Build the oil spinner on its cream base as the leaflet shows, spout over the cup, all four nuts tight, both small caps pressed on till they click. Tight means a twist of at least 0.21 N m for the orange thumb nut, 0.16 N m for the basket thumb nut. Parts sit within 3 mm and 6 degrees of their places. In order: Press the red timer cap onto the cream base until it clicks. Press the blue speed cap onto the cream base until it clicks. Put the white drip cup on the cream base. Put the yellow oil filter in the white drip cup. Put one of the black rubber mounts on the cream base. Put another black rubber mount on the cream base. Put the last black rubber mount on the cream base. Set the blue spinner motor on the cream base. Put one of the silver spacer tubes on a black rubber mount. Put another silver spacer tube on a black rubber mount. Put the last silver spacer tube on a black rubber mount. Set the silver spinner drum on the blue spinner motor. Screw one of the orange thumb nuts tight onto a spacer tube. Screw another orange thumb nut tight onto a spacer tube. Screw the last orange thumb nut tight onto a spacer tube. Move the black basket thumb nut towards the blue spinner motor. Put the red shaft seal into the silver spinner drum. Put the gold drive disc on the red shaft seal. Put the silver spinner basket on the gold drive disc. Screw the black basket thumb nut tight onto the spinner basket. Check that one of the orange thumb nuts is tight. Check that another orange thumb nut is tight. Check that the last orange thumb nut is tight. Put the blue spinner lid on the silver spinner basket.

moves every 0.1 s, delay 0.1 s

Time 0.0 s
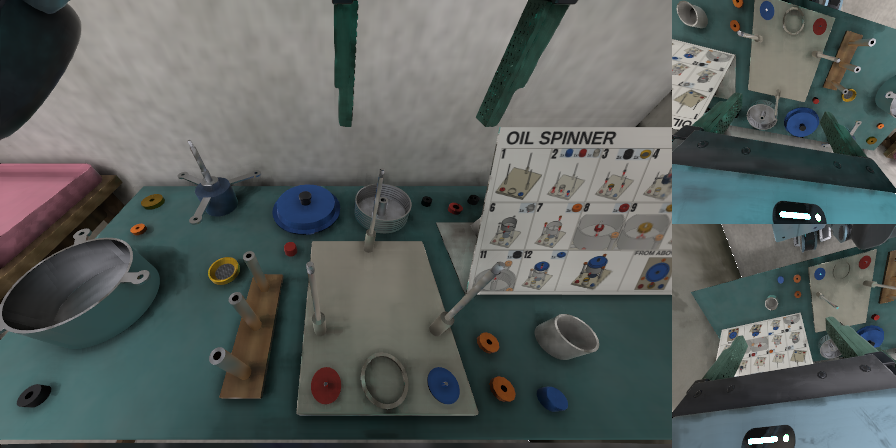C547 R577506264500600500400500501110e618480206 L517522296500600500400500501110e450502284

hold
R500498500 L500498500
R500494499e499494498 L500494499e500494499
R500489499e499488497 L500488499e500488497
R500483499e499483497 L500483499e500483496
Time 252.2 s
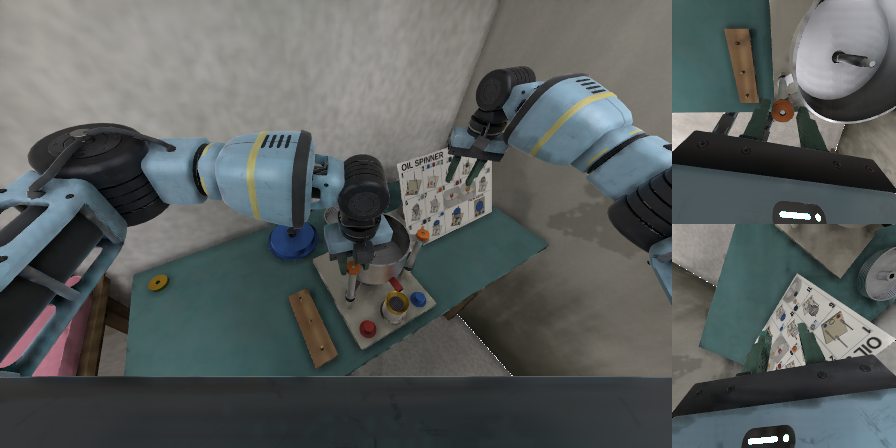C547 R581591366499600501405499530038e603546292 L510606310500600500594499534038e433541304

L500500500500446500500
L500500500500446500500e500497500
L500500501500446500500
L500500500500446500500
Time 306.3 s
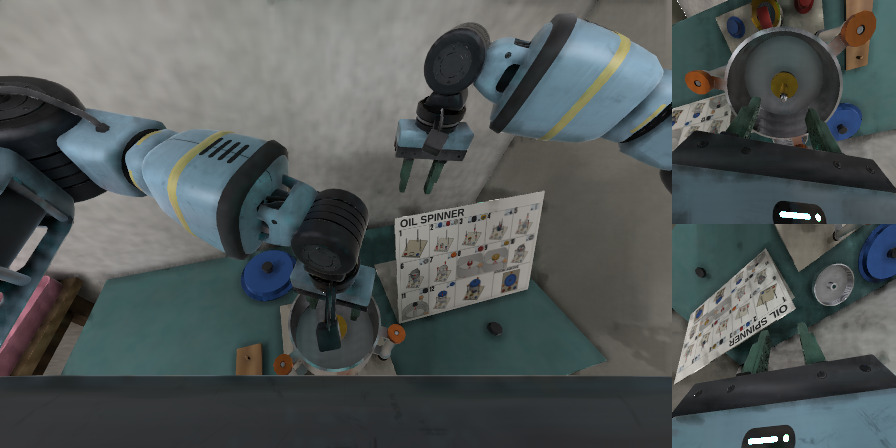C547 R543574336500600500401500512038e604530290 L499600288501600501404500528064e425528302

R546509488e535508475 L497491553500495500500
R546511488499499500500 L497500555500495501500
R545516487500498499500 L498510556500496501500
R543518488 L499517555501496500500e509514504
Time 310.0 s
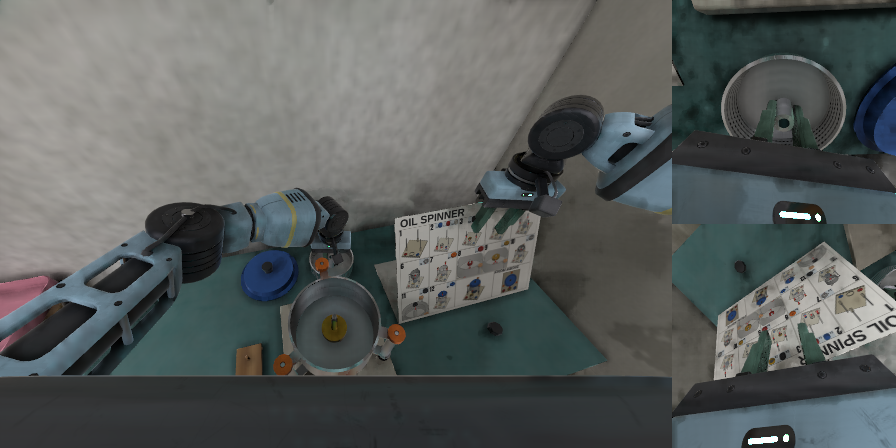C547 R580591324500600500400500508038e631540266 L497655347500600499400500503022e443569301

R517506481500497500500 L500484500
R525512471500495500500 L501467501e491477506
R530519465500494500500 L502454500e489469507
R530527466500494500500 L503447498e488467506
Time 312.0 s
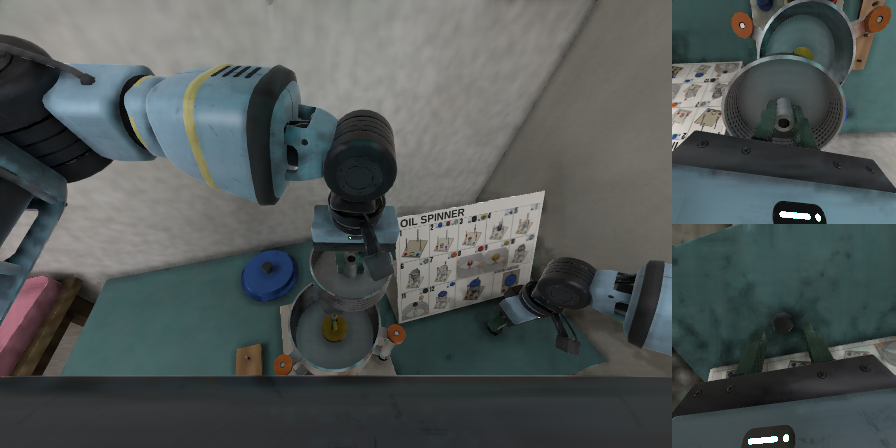C547 R605648295500600500403500477049e643554240 L505587296500600500400500503022e430522301

L483524472
L489523484
L496518494500500500500
L499511498
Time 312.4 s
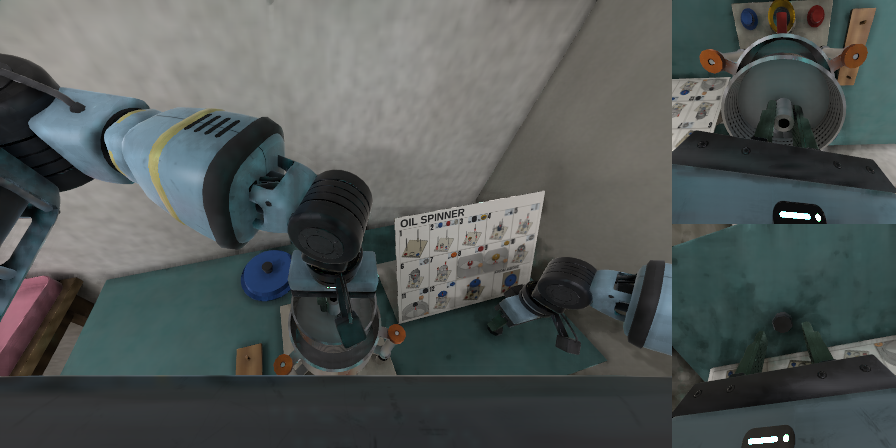C547 R605648295500600500403500477049e643554240 L499596286500600500400500503022e425525301

L500505499
hold
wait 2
L500500499
L501502498499500500500
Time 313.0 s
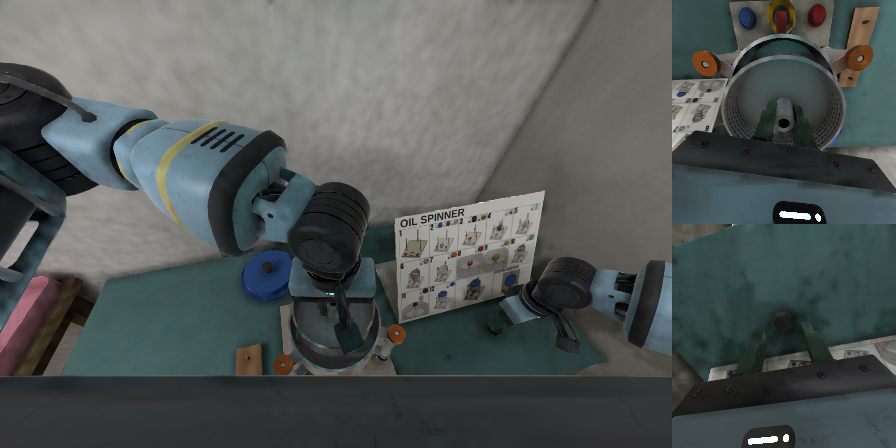C547 R605648295500600500403500477049e643554240 L499599286500600500400500503022e425527302

L502504498
L501504499
L500504499
L500503499
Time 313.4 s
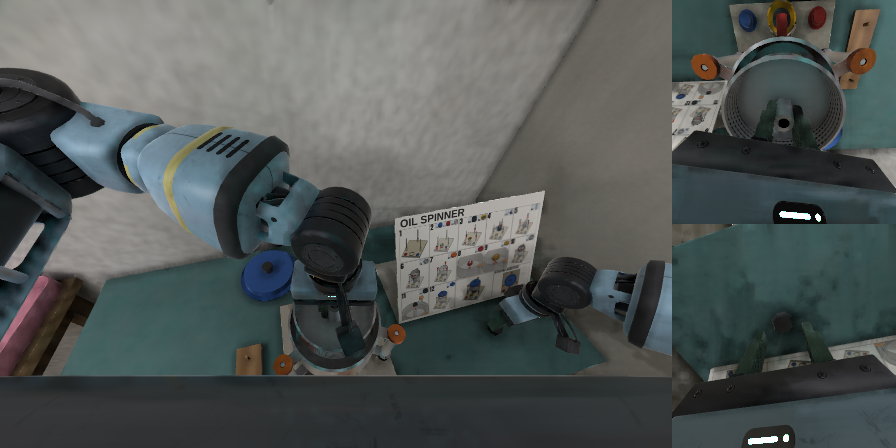C547 R605648295500600500403500477049e643554240 L499600285500600499400500503022e426528302

L500503500
L501504500
L501505500
L500504500
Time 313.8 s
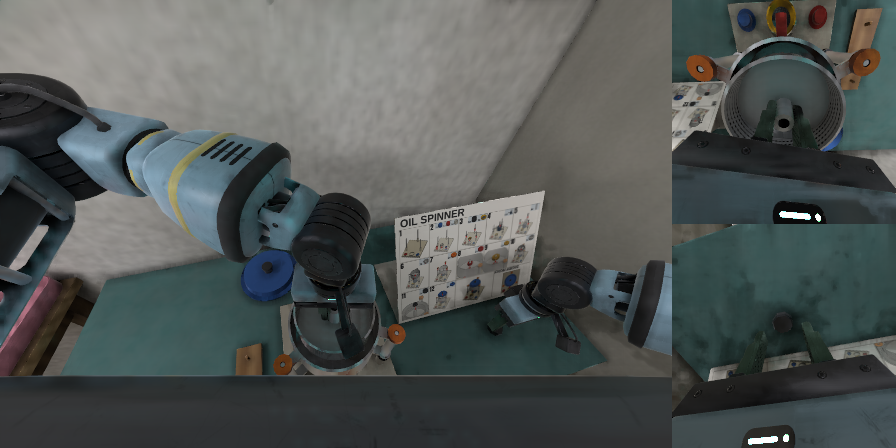C547 R605648295500600500403500477049e643554240 L499602285500600499400500503022e426529302

L500504500
L500504500
L500504500
L500504500
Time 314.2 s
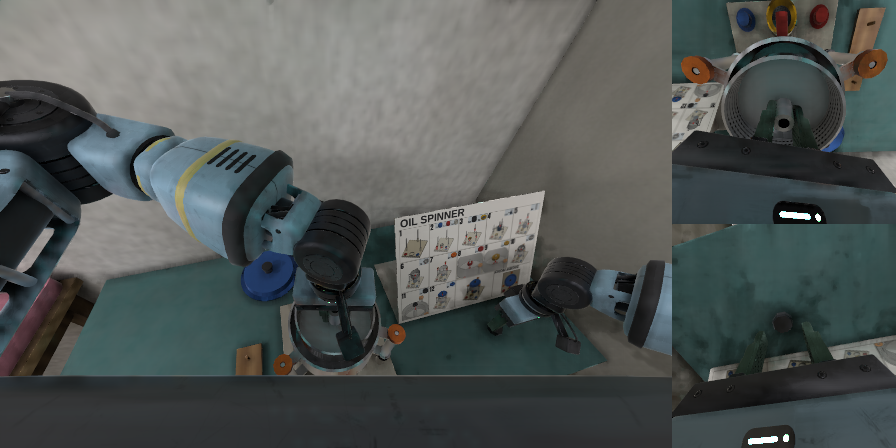C547 R605648295500600500403500477049e643554240 L499605285500600499400500503022e427530303

L500505499
L500505499
L500503499
hold
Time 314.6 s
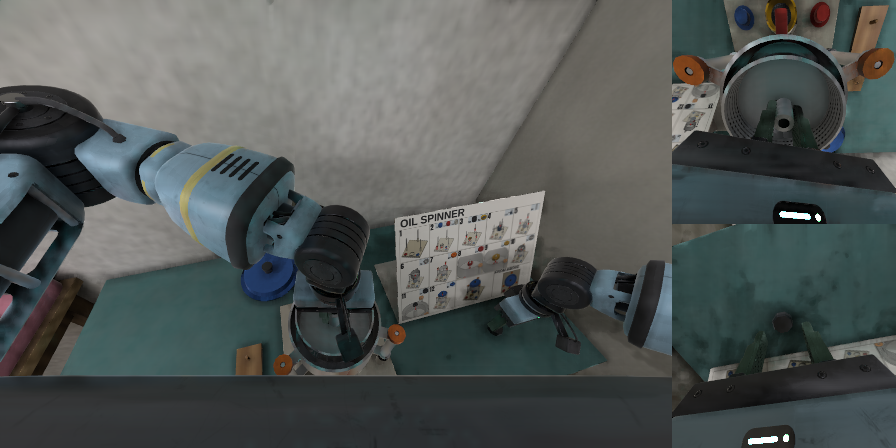C547 R605648295500600500403500477049e643554240 L499607285500600499400500503022e427532303

L501500499
hold
hold
L500506499
L500512499e503505501
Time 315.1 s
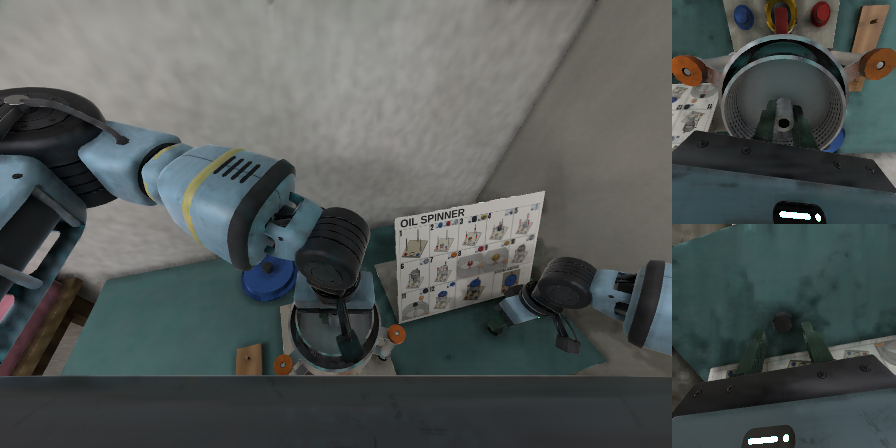C547 R605648295500600500403500477049e643554240 L499607285500600500400500503022e427532303

L500516499e504507501
L500517499
L501514499
L501510499
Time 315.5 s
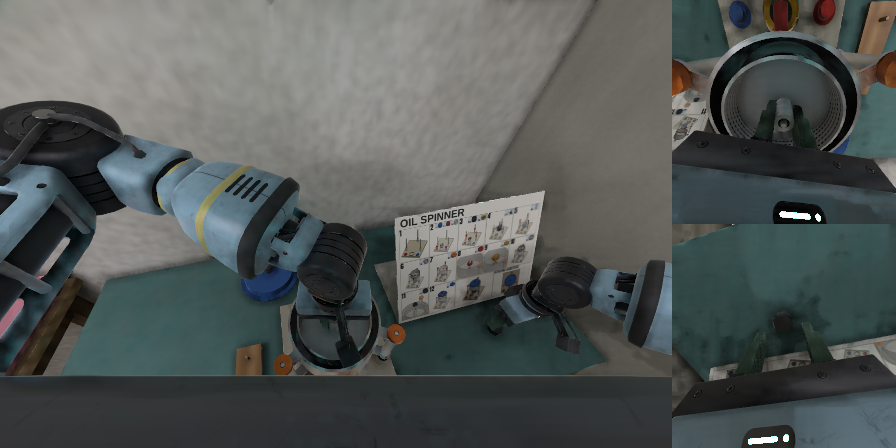C547 R605648295500600500403500477049e643554240 L499615285500600499400500503022e428535304

L501505499
L501503499500500500514
L501502499500500500513
hold
